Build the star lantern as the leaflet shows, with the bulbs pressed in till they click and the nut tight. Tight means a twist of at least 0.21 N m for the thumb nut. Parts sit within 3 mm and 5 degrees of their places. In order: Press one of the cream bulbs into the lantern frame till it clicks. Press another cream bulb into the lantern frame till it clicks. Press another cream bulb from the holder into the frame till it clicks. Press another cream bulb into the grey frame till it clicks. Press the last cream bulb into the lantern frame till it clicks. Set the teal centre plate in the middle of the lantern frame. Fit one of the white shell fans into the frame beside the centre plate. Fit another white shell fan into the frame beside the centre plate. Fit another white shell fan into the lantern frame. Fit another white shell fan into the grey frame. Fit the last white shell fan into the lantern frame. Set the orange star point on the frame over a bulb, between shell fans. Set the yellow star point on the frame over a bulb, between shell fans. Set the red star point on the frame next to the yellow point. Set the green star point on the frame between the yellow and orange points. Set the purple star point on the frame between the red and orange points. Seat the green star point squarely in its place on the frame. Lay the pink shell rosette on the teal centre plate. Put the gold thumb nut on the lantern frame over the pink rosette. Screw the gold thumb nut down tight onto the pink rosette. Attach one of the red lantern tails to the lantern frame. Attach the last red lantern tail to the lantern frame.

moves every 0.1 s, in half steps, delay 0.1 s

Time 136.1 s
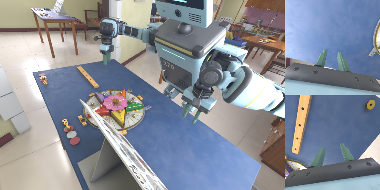C536 R453608481500600500522500598050e464564556 L565604354500600500429500571033e638562333

R463502615
R463502613502498500500e570494565
R468512605e563500554
R471530590e550500539
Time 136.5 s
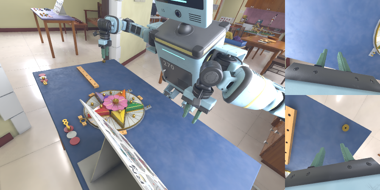C536 R444608507500600500521500598050e480562574 L565604354500600500429500571033e638563333

R476544564
R487548533
R495538512
R498520502
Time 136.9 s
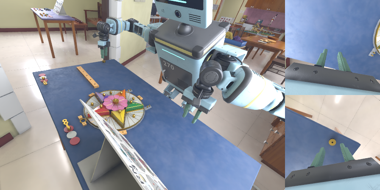C536 R440617521500600500520500598050e488562580 L565604354500600500429500571033e638563333

R500508500
hold
hold
hold
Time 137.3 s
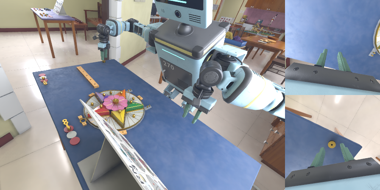C536 R439620521500600500520500598050e489561580 L565604354500600500429500571033e638563333

R496510498500494500503
R496520498498488500500
R498526498498492500495
R500528500500496500500
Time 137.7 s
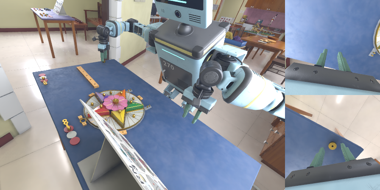C536 R439622521500600499515501599053e488562580 L565604354500600500429500571033e638563333

R500522500
R500514500
hold
hold
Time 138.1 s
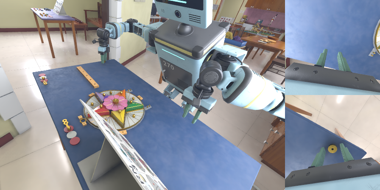C536 R439627521500600500514500599048e488562580 L565604354500600500429500571033e638563333

hold
R500500500500500500460
R500500500500500500460
R500500500500500500460
R500500500500500500469
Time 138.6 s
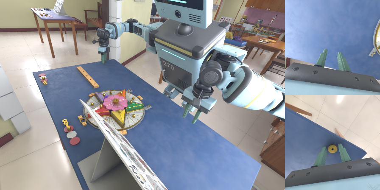C536 R439627521500600500514500599031e488562580 L565604354500600500429500571033e638563333

hold
hold
R498490500
R498472498
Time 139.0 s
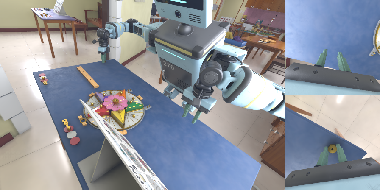C536 R439627521500600500514500599026e488562580 L565604354500600500429500571033e638563333

R501448492
R506422482500498500500
R514414461500494500500
R525424434500488498500
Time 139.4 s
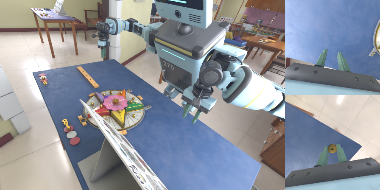C536 R440613518500600499513501599026e487561580 L565604354500600500429500571033e638563333

R533448413500484498500
R536478401500482500500
R536494395500480500500
R537500393500478500500e431506427
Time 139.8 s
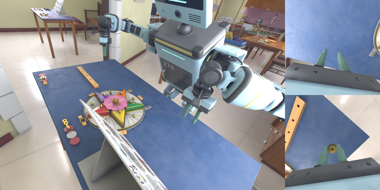C536 R447604498500600500500500600026e476562571 L565604354500600500429500571033e638563333

R537500391500476500500e434502415
R535498393500474500500e439500410
R535500393500474500500e443502402
R535500391498474500500e452502399
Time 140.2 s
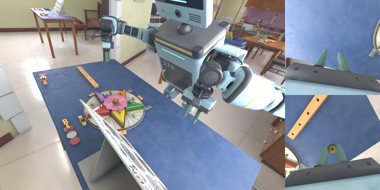C536 R455604474500600500482500598026e462563552 L565604354500600500429500571033e638562333

R535500393498474500500e460502394
R535500393498472500500e469500390
R535502393500472500500e475502387
R533498393500474500500e485498386 Le502498500
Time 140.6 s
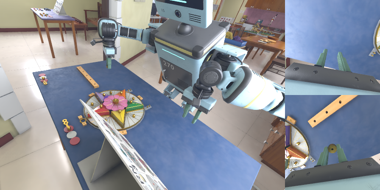C536 R462603450500600500461500592026e452563528 L565604354500600500429500571033e638562333

R535500393500474500500e495498385
R535498391498474500500e503496390
R535504393498474500500e511500389
R535500393498476500500e521496391
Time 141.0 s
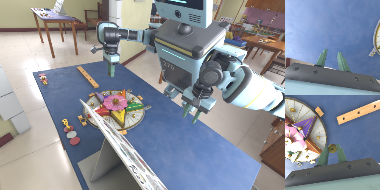C536 R470604426501600501444500583026e450563502 L565604354500600500429500571033e638562333

R537498393498478500500
R537502393498480502500
R534504399500482502500
R529502412500486500500
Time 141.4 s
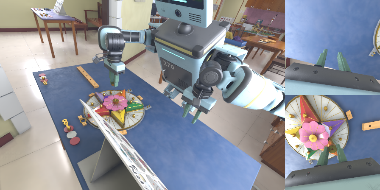C536 R478604402500600501431500572026e457562478 L565604354500600500429500571033e638562333

R523508428498488500500
R515516449498492502500
R507518469498496500500
R501516486498498500500
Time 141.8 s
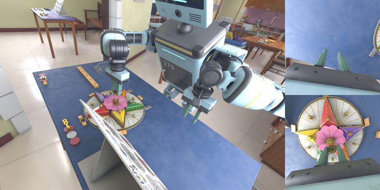C536 R483606388500600501425500566026e465562463 L565604354500600500429500571033e638562333

R500510496
hold
hold
hold
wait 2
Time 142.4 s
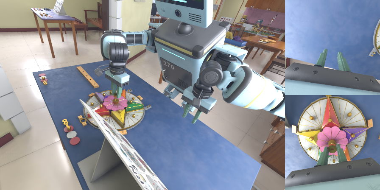C536 R483608387500600500425500566026e466563461 L565604354500600500429500571033e638562333

R498506500
R498512500
R498512500
R498508500
R498508500
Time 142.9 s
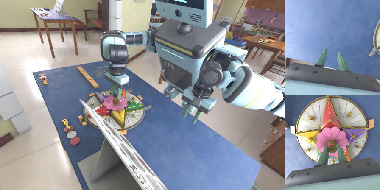C536 R483610387500600500425500566026e466564462 L565604354500600500429500571033e638562333

R500510500
R500510500
R500510500
R500508502
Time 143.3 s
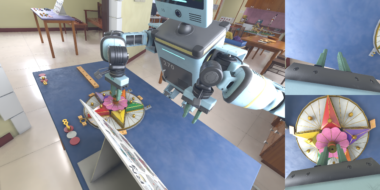C536 R483612387500600499425500566026e466565462 L565604354500600500429500571033e638562333

hold
hold
R500502502500546500500
R500504500500592500500
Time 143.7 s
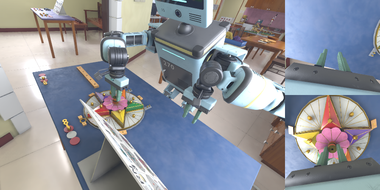C536 R483613386500600500428500569026e466565462 L565604354500600500429500571033e638562333

R500504500500608500500
R500504502500610500500
R498504502500610500500
R498504504500610500500
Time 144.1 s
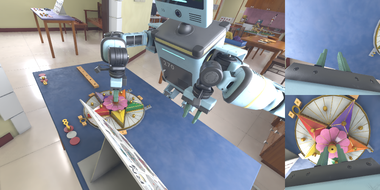C536 R483613386500600500501500600026e466566461 L565604354500600500429500571033e638562333

R498506504500610500500
R498506504500610500500
R500506504500610500500
R500504504500610500500
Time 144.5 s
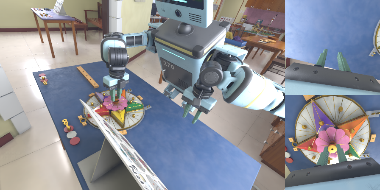C536 R483613386500600499575501567026e466567461 L565604354500600500429500571033e638562333

R499506506500610498500
R499506506500610498500
R499506506502610500500e498500502
R499506506502610498500
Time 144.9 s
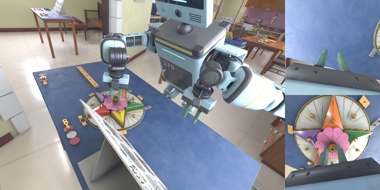C536 R483613386500600499599500490026e466568461 L565604354500600500429500571033e638562333

R501506506502610498500
R501506506502610498500
R501506506502610498500
R502506504502610498500
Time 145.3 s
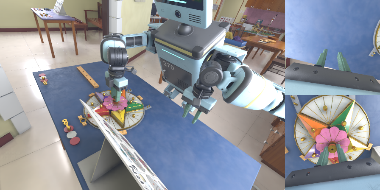C536 R482613386499600499559500419026e466568461 L565604354500600500429500571033e638562333

R502506504502608498500
R502506504500610498500
R502506504500610498500
R502506502500610498500
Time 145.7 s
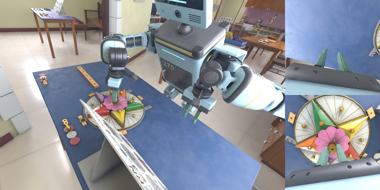C536 R482613386499600500480499402026e466570461 L565604354500600500429500571033e638562333

R502506502500610498500
R502506502500602498500
R502506502500564498500
hold
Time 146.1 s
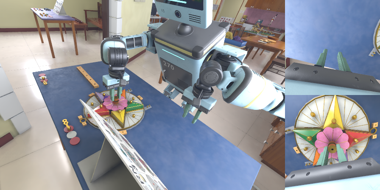C536 R482613386499600500418499442026e467571461 L565604354500600500429500571033e638562333

hold
hold
R500504500500502498515
R500504500500494498510
R500502500500456500500
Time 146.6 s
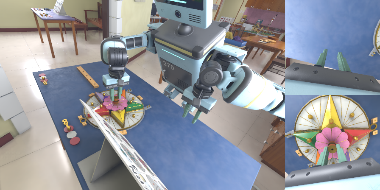C536 R482613387500600500416500446032e467572461 L565604354500600500429500571033e638562333

R500500502500416500500
R500498500500398500500
R500498500500394500500
R500500500500396500500
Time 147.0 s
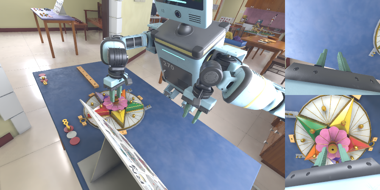C536 R482613387500600500455500411036e466571461 L565604354500600500429500571033e638562333

R500502500500394500500
R500500500500394500500
R500498500500396500500
R500500500500396500500
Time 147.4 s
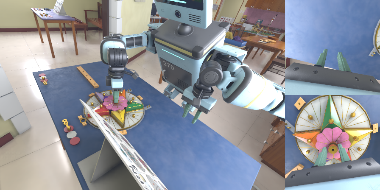C536 R482613387500600500534500406036e466569461 L565604354500600500429500571033e638562333

R500500500500394500500
R500500500500396500500
R500498500500396500500
R500500500500394500500
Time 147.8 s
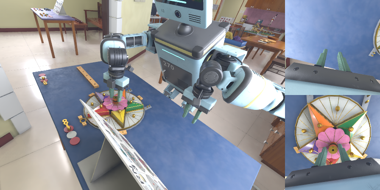C536 R482613387500600500591500458036e466568461 L565604354500600500429500571033e638562333

R500500498500396500500
R500500498500396500500
R500500500500396500500
R500500500500396500500
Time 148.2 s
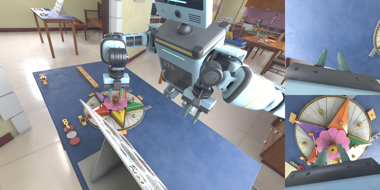C536 R482613386500600500593500537036e466567461 L565604354500600500429500571033e638562333

R500500500500396500500
R502500500500394500500
R500500500500396498500
R500500500500396498500
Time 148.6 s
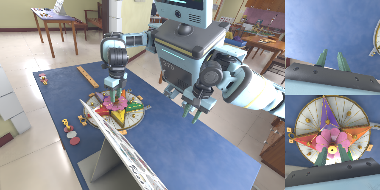C536 R483613386500600500537500593036e466566461 L565604354500600500429500571033e638562333

R500500500500396500500
R500500500500396500500
R500500500500394500500
R500500500500394500500
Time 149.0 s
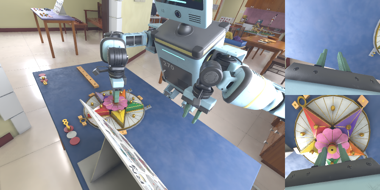C536 R483613386500600500460500592036e466566461 L565604354500600500429500571033e638562333

R500500500500404500500
R500500500500440500500
hold
hold
